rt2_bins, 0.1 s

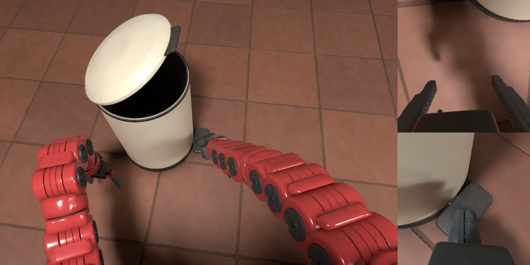R 684 92 46, 49 35 -80, 59 -81 0, 0. L 499 367 85, 0 0 -100, 0 -100 0, 80. Camera 283 42 891, 46 7 -89, 13 -99 -1

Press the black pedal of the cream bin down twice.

0 128 128 126 128 128 128 239 128 128 128 128 128 128 0
